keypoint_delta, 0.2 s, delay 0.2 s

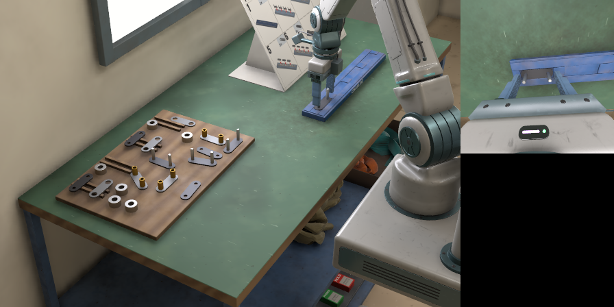R 234 1010 1696, 1 100 -1, 54 0 84, 71. Base. Camera 1058, -1 58 82, 100 2 0

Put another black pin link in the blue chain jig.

R500493500502501504497500496 B500500500
